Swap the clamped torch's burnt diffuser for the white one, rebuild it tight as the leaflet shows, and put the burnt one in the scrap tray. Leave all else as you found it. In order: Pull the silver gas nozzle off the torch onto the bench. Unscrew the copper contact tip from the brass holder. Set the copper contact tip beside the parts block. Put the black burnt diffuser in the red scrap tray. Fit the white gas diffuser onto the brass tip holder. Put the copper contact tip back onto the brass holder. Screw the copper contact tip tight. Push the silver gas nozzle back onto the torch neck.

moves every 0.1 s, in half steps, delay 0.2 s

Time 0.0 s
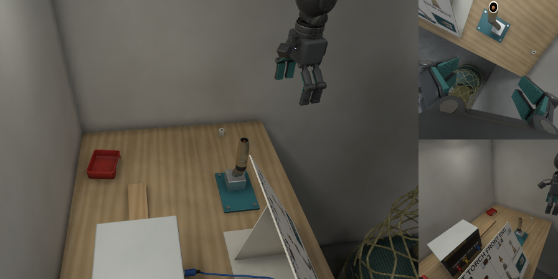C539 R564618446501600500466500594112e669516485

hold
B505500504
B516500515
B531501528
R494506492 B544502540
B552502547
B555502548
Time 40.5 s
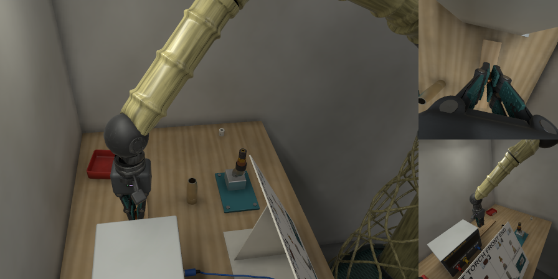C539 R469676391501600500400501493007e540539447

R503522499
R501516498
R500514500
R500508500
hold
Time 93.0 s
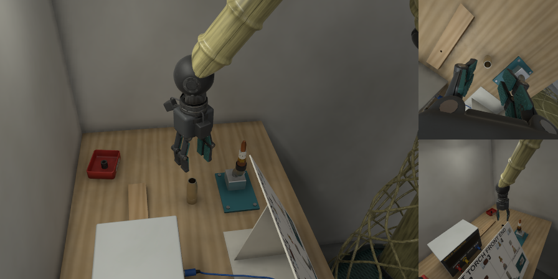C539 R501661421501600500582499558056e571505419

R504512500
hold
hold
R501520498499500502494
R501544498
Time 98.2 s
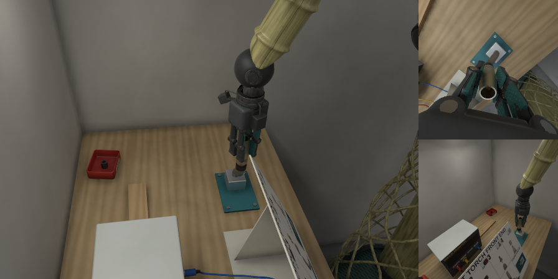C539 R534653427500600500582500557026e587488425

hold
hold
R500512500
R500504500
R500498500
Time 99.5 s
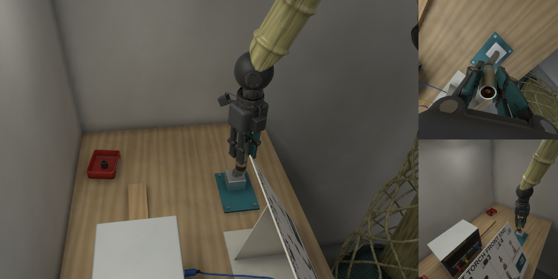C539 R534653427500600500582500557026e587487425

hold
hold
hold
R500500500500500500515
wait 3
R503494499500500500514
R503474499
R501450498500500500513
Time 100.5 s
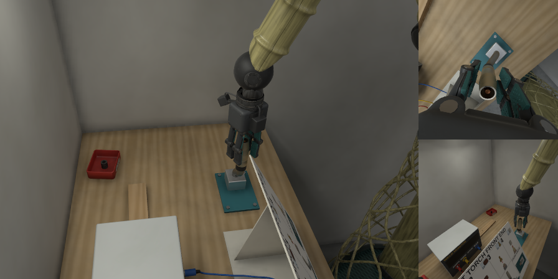C539 R534653427500600500582500557053e587487425

R501424498
R506406501502500501508
R517400502
R529402504
R544412507
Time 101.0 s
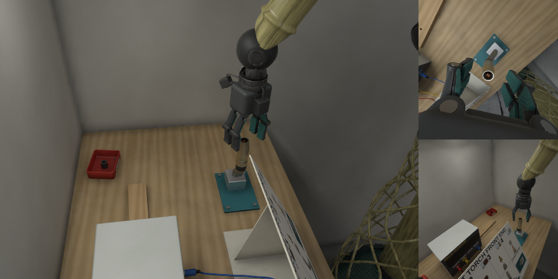C539 R535632427499600500582501557074e606476425

R550424508
R542446506
R528466503
R513486500
hold
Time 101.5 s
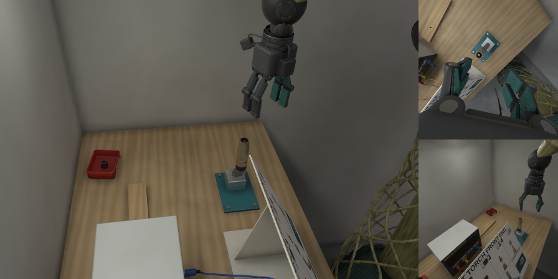C539 R545615429499600500582501557074e627468427

hold
hold
R500500500
hold
hold
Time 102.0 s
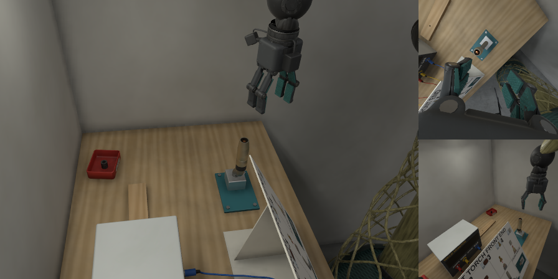C539 R546614429500600500582500557074e628467427

hold
hold
hold
hold
hold
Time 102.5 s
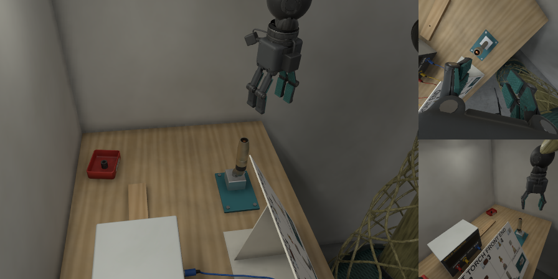C539 R546614429500600500582500557074e628468427

hold
hold
hold
hold
hold
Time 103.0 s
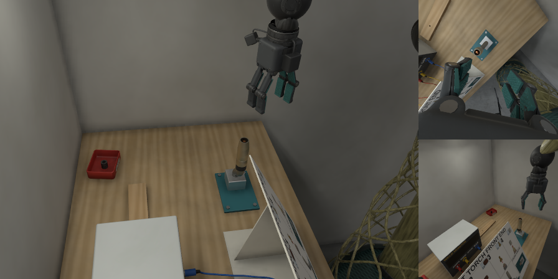C539 R546614429500600500582500557074e628468427

done
